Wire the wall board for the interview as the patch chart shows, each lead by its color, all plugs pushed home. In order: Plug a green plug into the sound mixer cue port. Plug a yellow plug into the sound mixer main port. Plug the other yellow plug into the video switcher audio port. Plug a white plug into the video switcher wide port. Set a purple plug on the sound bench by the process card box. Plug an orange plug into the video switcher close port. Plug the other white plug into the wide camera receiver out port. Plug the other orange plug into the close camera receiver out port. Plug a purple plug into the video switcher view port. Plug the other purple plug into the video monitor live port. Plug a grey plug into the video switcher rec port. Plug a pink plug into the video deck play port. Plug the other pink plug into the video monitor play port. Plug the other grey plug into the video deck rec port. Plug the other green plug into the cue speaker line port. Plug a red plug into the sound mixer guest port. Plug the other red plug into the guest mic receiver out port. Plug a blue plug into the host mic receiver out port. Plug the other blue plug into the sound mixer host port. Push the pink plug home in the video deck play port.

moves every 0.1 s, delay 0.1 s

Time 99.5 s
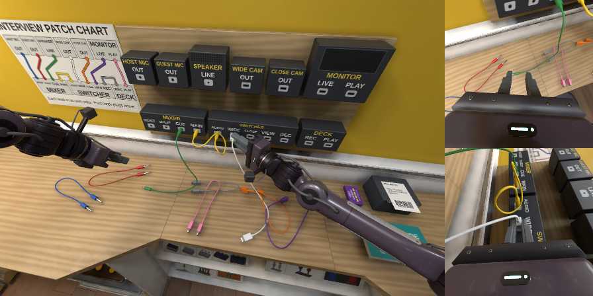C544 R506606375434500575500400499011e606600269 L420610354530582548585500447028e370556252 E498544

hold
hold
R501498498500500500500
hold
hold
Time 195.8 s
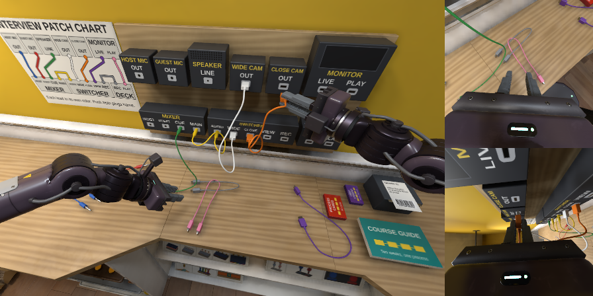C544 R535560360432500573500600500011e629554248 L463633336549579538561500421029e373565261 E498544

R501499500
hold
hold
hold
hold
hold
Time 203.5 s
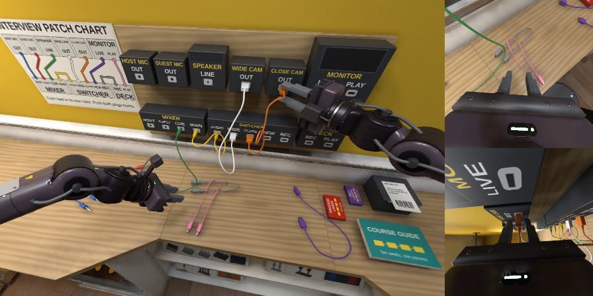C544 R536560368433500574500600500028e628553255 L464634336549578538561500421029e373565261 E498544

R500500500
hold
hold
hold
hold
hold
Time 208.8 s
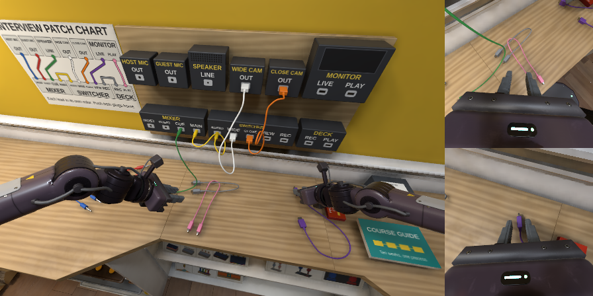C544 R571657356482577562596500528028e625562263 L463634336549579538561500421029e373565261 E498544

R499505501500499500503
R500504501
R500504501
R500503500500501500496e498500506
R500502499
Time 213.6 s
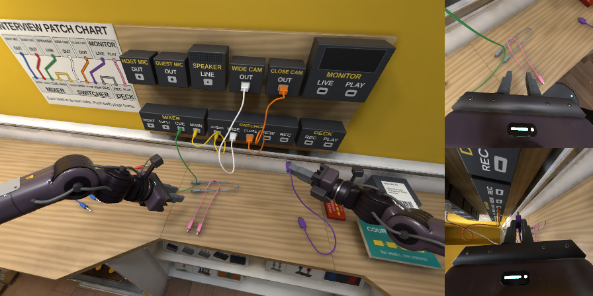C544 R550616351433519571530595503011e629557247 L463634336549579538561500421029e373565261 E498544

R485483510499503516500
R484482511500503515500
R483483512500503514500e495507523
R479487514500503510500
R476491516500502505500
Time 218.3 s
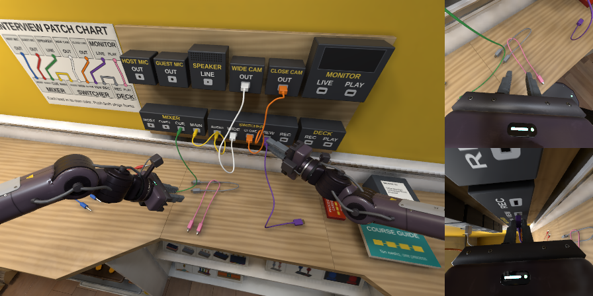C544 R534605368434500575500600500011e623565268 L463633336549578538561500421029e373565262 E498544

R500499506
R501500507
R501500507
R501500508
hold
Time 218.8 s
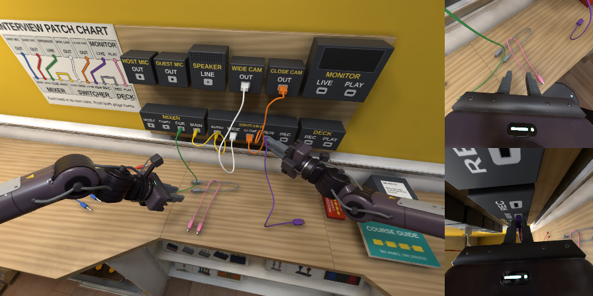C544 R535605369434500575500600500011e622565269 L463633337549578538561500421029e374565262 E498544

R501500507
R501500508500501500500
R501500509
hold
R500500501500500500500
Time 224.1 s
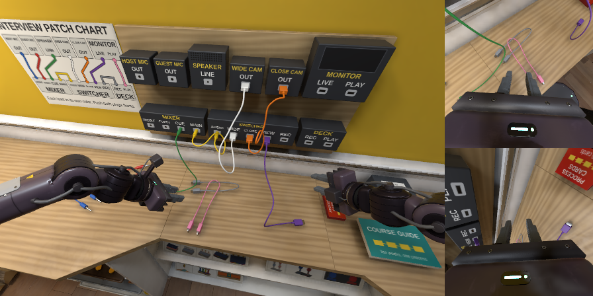C544 R571626343477566572527575440032e629552236 L463634336549579538561500421029e373565262 E498544

R502513491488507491505
R502513490488507491500
R503512490488508492500
R503512491488508492500
R503512491488507491505
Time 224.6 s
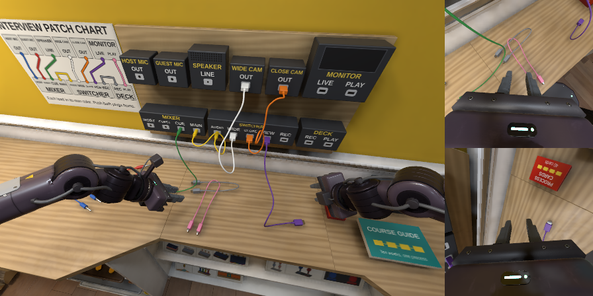C544 R573634338498582557528555421032e629556249 L463634336549579538561500421029e373565262 E498544

R502512491487507491505e488505545
R501511490487508492497
R501512490488508492500
R499514489487507492500e479502543
R493517489487507492507e472493549
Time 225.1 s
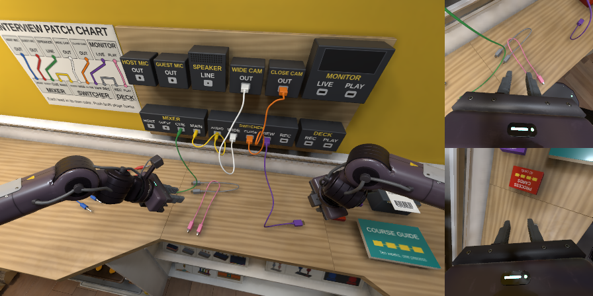C544 R574641333518592536522532408037e622560270 L464634336549579538561500421029e374565261 E498544

R488520490488507491500e464485554
R486523489488507491500e456486553 Le501502502
R484524489488507491500e453492547 Le501502502
R486519491490506493500e459496535 Le500501501
R490512494494504496500e470497522
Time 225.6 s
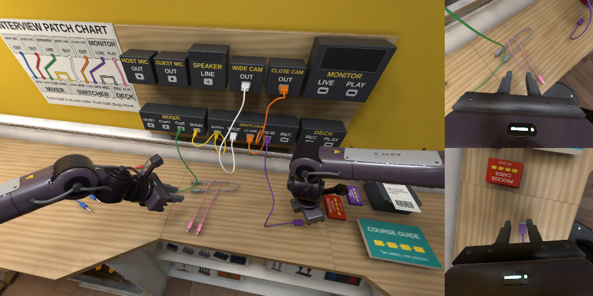C544 R568652328536593511513506401034e602554296 L464634336549579538561500421029e374565261 E498544

R496506497497502498500
hold
hold
hold
hold
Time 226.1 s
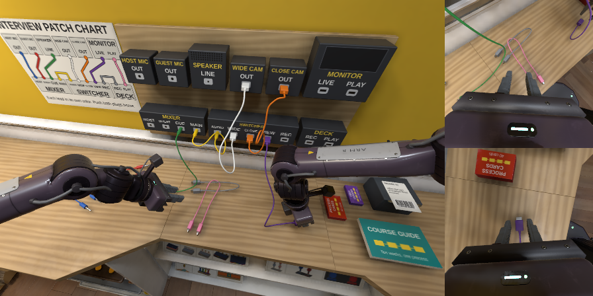C544 R566655327541591504509500400034e594553302 L464633336549578538561500421029e374565261 E498544

hold
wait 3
R500501499
R499503499e495499503
R498504499500501500500
R498504499500501500503e493499504
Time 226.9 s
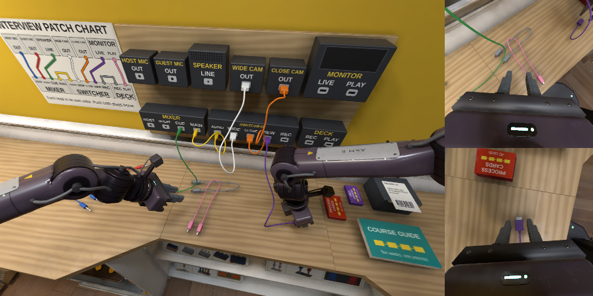C544 R565656327540591504509500400034e594553302 L464633336549578538561500421029e374565261 E498544

R498505498
R498505499e493499504
R498505499
R499505499501501500495
R499506498
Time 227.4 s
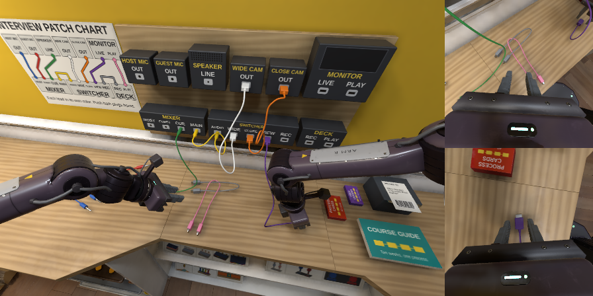C544 R564659327541591503508500400037e591553304 L464633336549578538561500421029e374565261 E498544

R498505498
R499504499
R500503499
R500502499
R501502499
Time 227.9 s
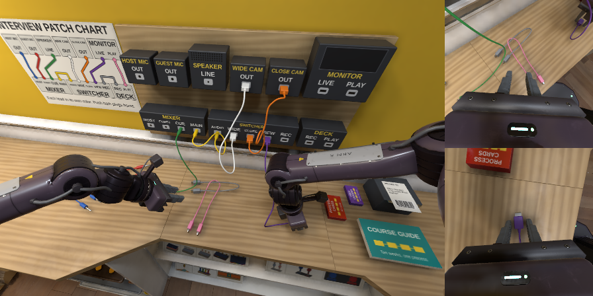C544 R564662326541591503507500400032e590554304 L464634336549578538561500421029e374565261 E498544

hold
hold
hold
R500499499500500500468
hold
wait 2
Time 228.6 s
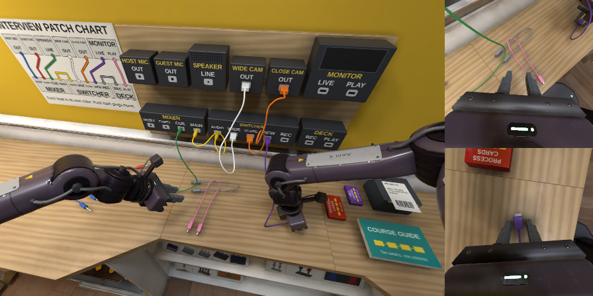C544 R564663326541591503507500400032e590555304 L464633336549578538561500421029e374565261 E498544

hold
hold
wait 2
R502493500500499500500
R505484502500497500500e501483499
R508475503500495500500e503473497
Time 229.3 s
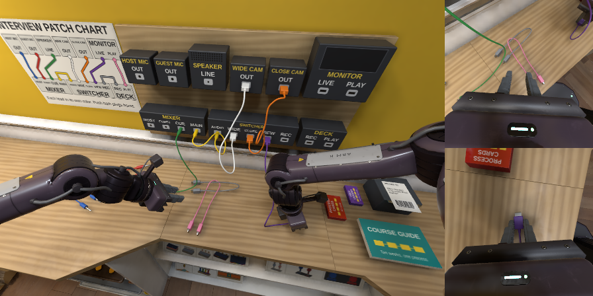C544 R564662327541591503508500400019e590554304 L464634336549578538561500421029e374565261 E498544

R511469503500493500500
R511466504500492500500
R510464506500492500500e510473489
R509464508500490500500e506469489
R507465509499488500500
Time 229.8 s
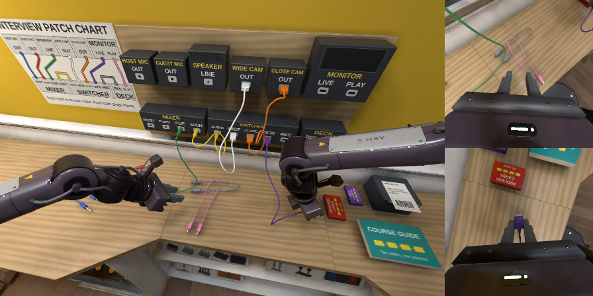C544 R569645330540591509521500402019e596540299 L464634336549578538561500421029e373565261 E498544

R506465508499487500500
R505464508500487500500
R506463509501487500500e508479483
R506463510500487499500e504474482
R504464510500486499500
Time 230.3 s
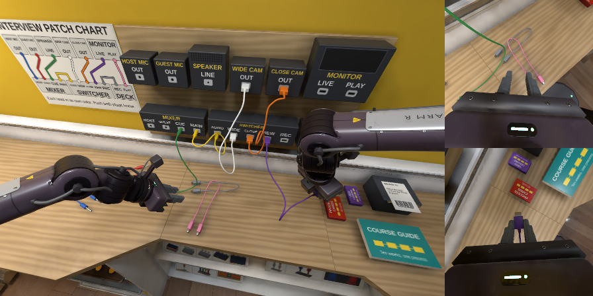C544 R572626335536591518544500410019e603528290 L464634336549578538561500421029e374565261 E498544

R503464509500486500500e508485482
R503463509500487500500
R504463509500487500500e505485482
R504463509500486500500e503483480
R502463509500486500500
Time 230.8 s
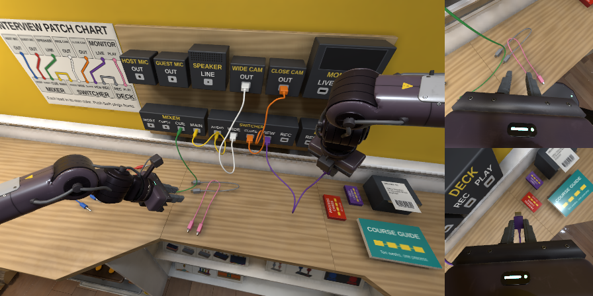C544 R574605341531591527566500425019e607518279 L464634336549579538561500421029e373565261 E498544

R498465509500486500500
R494466508500485500500
R490467507500485500500e498490492
R487468506500485500500
R485469506501484500500
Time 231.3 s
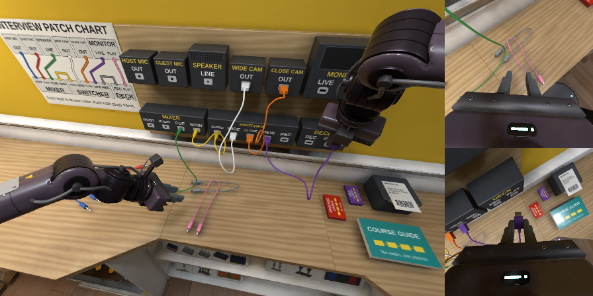C544 R572586346522592534584500446019e608513271 L463633336549579538561500421029e373565261 E498544

R486469505501485500500
R487468505500485500500
R487468506500485500500
R487470512500487500500e488487502
R489474518500490500500
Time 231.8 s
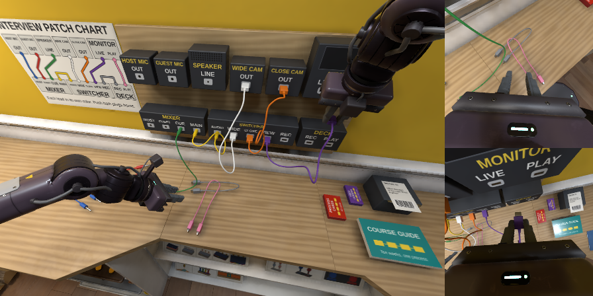C544 R564569350511591539596500474019e606508268 L464633336549579538561500421029e374565261 E498544

R493482518500494500500
R497491514
R500496508
hold
hold
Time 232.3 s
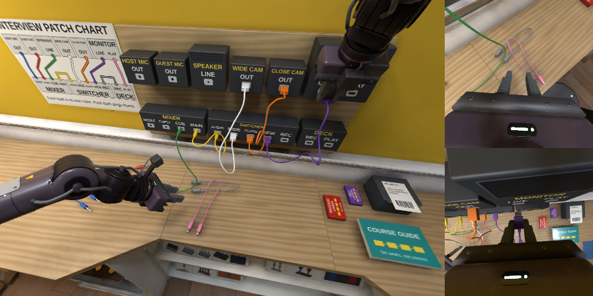C544 R561561358507592540599500483019e600504271 L464634336549579538561500421029e374565261 E498544

hold
hold
hold
hold
R501500501
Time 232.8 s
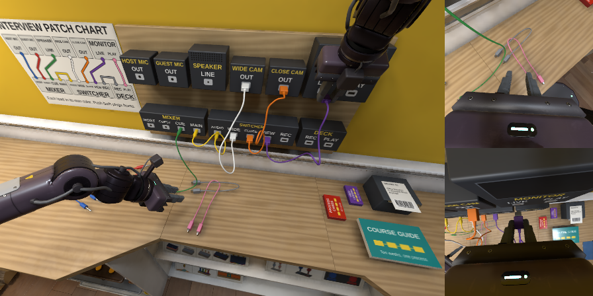C544 R561561358507591540599500483019e601504271 L464634336549578538561500421029e374565261 E498544

R501500502
R501500502
R501499502
R501499502501499501500
R502500502
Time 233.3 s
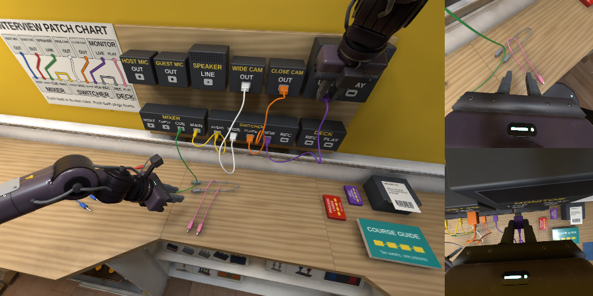C544 R561561360507591540599500483019e600504272 L464634336549578538561500421029e374565261 E498544

R503500503
R502500503
R501500502
R501499501
hold
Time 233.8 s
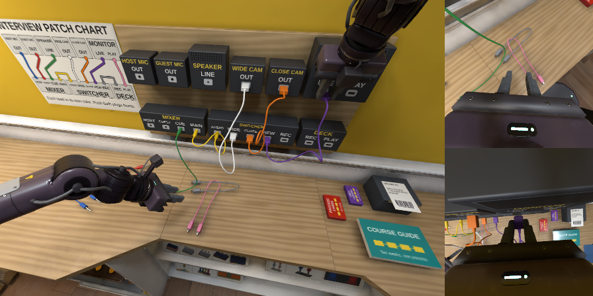C544 R562561362506591541599501484019e600505273 L464634336549579538561500421029e374565261 E498544

R500499500
R500500499
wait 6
R500500498
hold
hold
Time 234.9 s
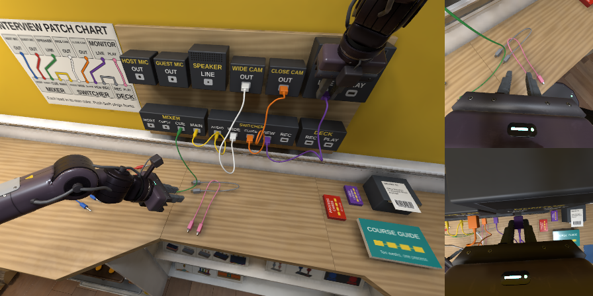C544 R562561362506591541599501484019e600505273 L464634336549578538561500421029e374565261 E498544

R501499500
R501499501
R500500498
hold
hold
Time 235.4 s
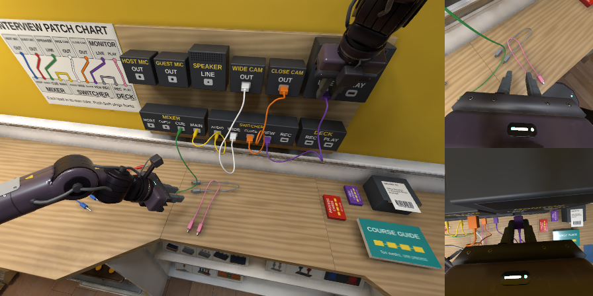C544 R562561362506591541599501484019e600505273 L464634336549578538561500421029e374565261 E498544

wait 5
R500498499
hold
R500499500
hold
R501499501
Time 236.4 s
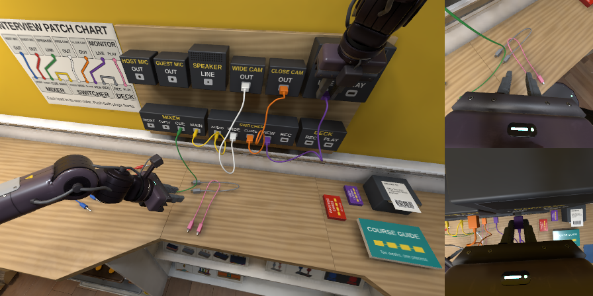C544 R562561362506591540599501484019e600505273 L464634336549578538561500421029e374565261 E498544

R501499501
R501499502
R501499502
R501499502
R500500499
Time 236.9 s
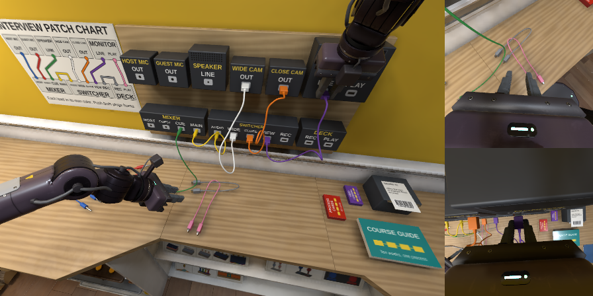C544 R562561363506591540599501484019e599505274 L464634336549578538561500421029e374565262 E498544

hold
R500499499500500500500
hold
hold
hold
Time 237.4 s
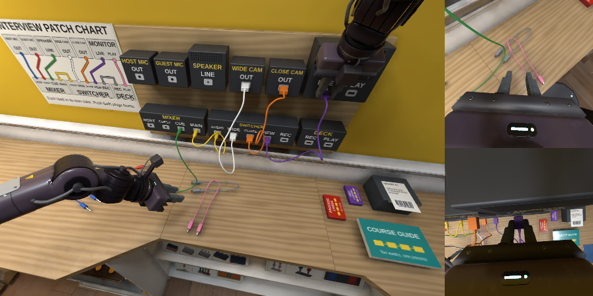C544 R562561363506591540599500484019e599505274 L464634336549579538561500421029e374565261 E498544

hold
R501499501
hold
R500499502
R500500503
R501500504
R501500504
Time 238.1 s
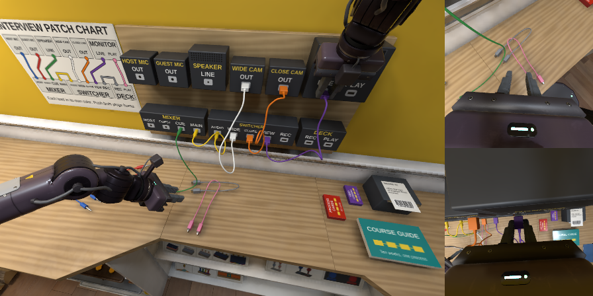C544 R562561363506592540599500484019e599505275 L464634336549578538561500421029e374565262 E498544

R501500504
R501499505
R502499506
R502500506
R501500506
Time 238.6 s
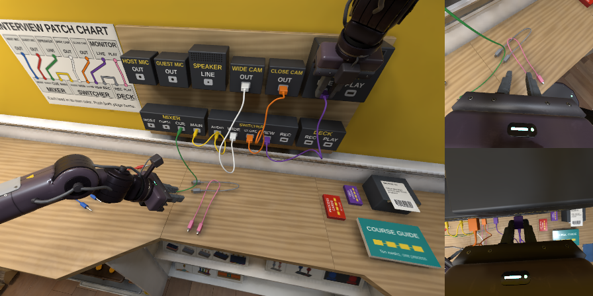C544 R562561364506592539599500484019e598505276 L464634336549578538561500421029e374565262 E498544

hold
R501499505
R501499506
R501499507
hold
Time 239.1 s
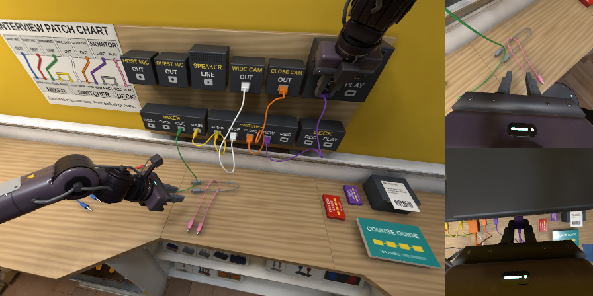C544 R562561365506592538599500484019e597505277 L464634337549578538561500421029e374565263 E498544

hold
R501499505
R501499503
R500499500
R500499498
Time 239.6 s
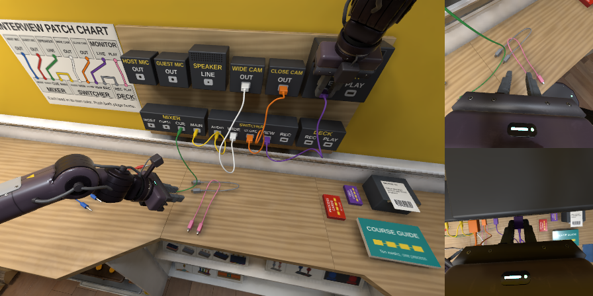C544 R562561365506592539599500484019e597505276 L464634337549578538561500421029e374565262 E498544

R500499497
hold
hold
hold
R499499497
R499499496
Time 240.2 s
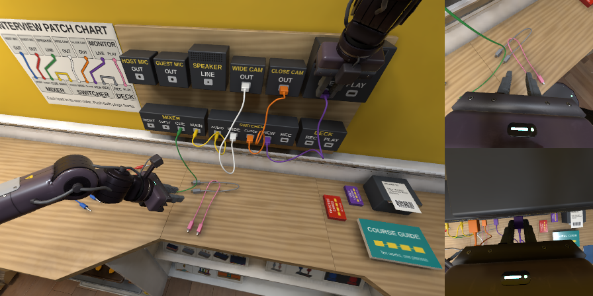C544 R562561364506591540599500484019e599505274 L464634336549579538561500421029e374565261 E498544

hold
hold
hold
R500499497500500500500
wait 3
R500499497500500500514
R500499497500500500513
hold
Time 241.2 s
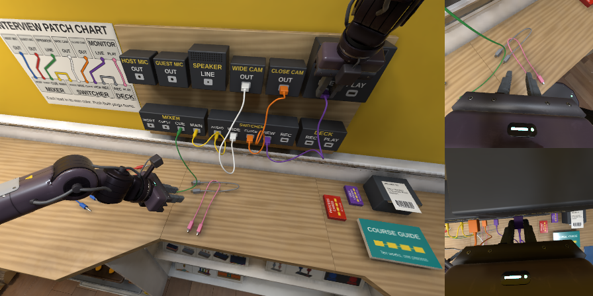C544 R562561364506591541599501484019e599505273 L464634335549579538561500421029e373565261 E498544

hold
hold
R500499499
hold
hold
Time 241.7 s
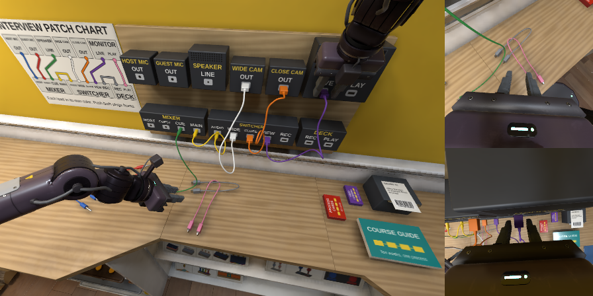C544 R562561364506591541599501484032e599505274 L464634336549578538561500421029e374565261 E498544

hold
hold
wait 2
R500493493499500500500
R499486486499499500500
R496482478500495500500
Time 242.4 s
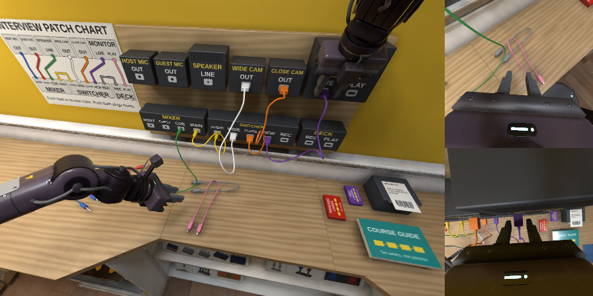C544 R562559362506591540599500484032e599505273 L464634336549579538561500421029e374565261 E498544

R495483472500491500500
R494492471500488500500
R495503475500486500500
R495508478500485500500
R495509479499484500500
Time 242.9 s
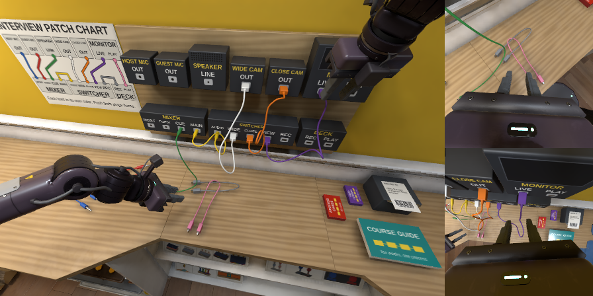C544 R559555349498591541600500505032e606506266 L464634336549578538561500421029e374565262 E498544

R495508478499485500500e513510489
R495508477500485500500
R494508477500485500500
R493510479500485500500
R490516482501485501500
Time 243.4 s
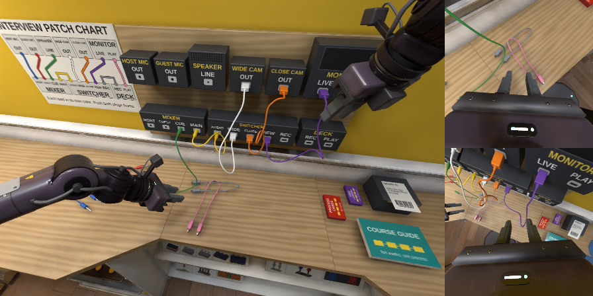C544 R556560337486591538594500534032e615514259 L464634336549578538561500421029e374565262 E498544

R485523485502485503500
R481529487503485503500
R477532489504486504500e512529503
R476533489505487505500
R476533489505486505503
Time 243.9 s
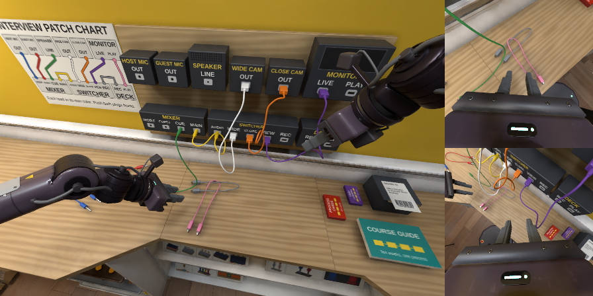C544 R546575330471588538581502559032e622526258 L464634336549579538561500421029e374565262 E498544

R476533488505486505500
R477534488505486505500
R477534489505486504500
R477534489505487504497
R477535489505488505500
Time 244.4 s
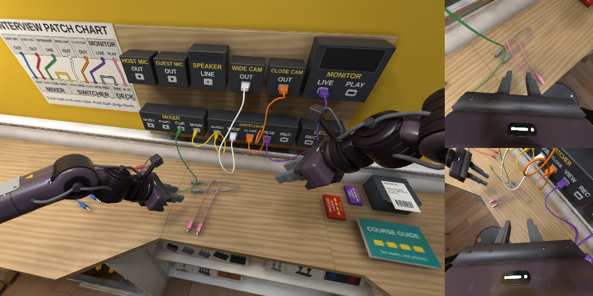C544 R533594325454581536563501578035e626539257 L463633336549579538561500421029e373565262 E498544

R476534491504489505500e500514509
R474534496504491504500
R472534500503494504500e493505526
R471533503502497504500
R471533505502498504500
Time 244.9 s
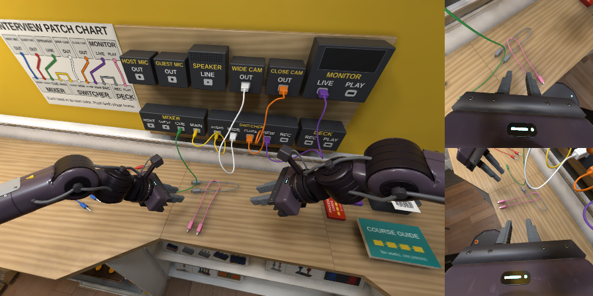C544 R518613322442575532549500587030e624545264 L463634336549579538561500421029e373565262 E498544

R471533505503499504500
R472532505503499504500
R473531505502498504500e482521531
R473531504502498504500
R473532504502499504500
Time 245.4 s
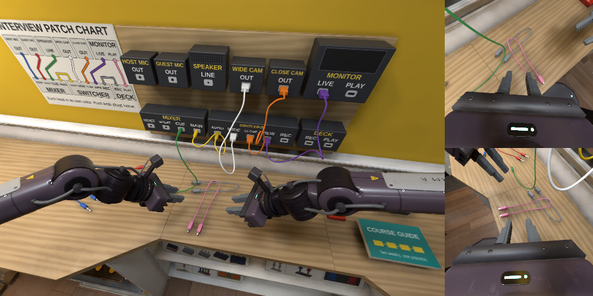C544 R503632325436569533546500589030e616551282 L464634336549578538561500421029e374565261 E498544

R472533504503499504500
R471532504503498504500
R471532506502498504500
R472529511502498504500e469522522
R474525518502497503500
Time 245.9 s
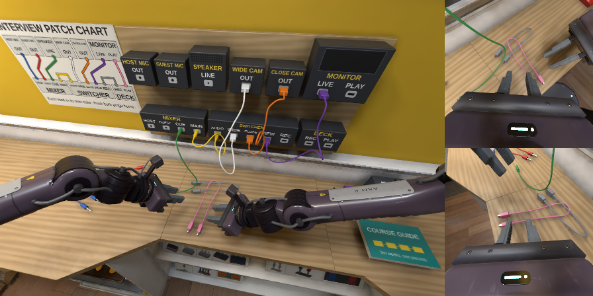C544 R487650328430563533543501590030e602565295 L464634336549579538561500421029e374565261 E498544

R480518528501496501500
R486511535500496499500
R493507540500497499500
R498504540500498499500
R502502531499498499500
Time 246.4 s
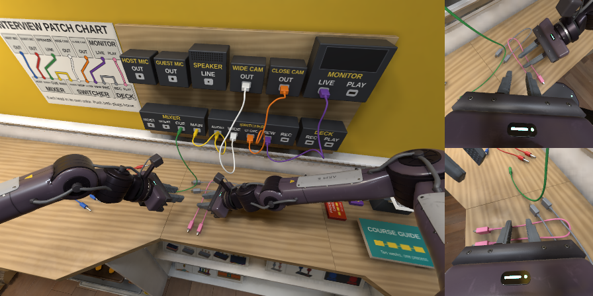C544 R479657346428562530538500593030e588569303 L464633336549578538561500421029e374565261 E498544

R504500522500499499500
R503500511
hold
R501499499
hold
hold
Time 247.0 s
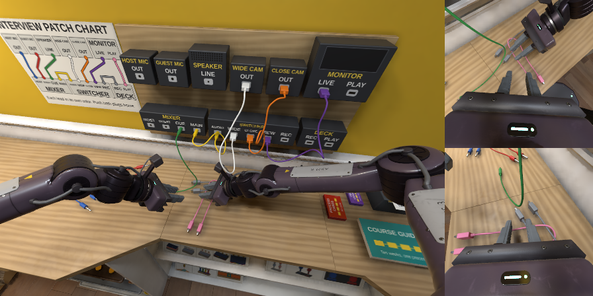C544 R479658354428563528536500593030e584569305 L464633336549578538561500421029e374565261 E498544

hold
R500499500
R498500500
R496500501
R495500502
R496500501
R496500501
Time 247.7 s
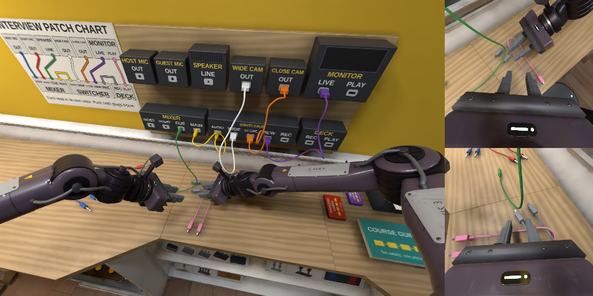C544 R478658355428563528536500593030e583570306 L464633336549578538561500421029e374565261 E498544

R496499502
R495499502
R495500501
R497501501
R499502500
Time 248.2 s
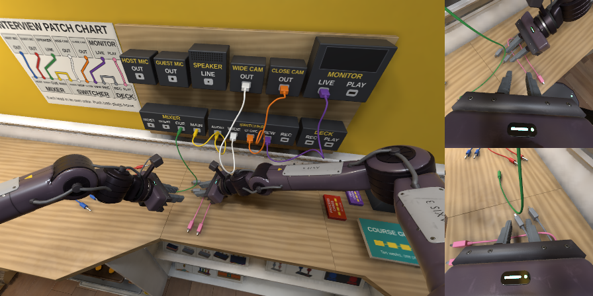C544 R475658356428563528536500593030e580571307 L464633336549578538561500421029e374565261 E498544

R500503499
R500503499
R499502499
R499502500
hold
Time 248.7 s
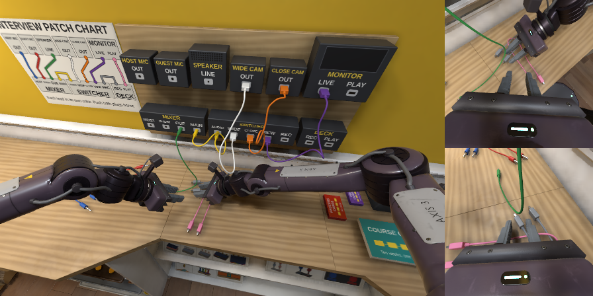C544 R474660357428563528536500593030e579572307 L464633336549578538561500421029e374565261 E498544

hold
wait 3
R502499499
hold
hold
R501499499500500501470
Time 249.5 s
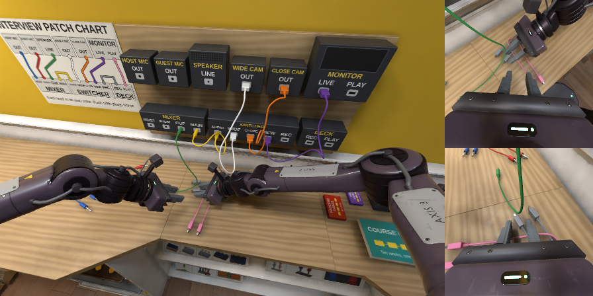C544 R474660357428563528536500593030e579572307 L464633336549578538561500421029e374565261 E498544

hold
hold
hold
hold
hold
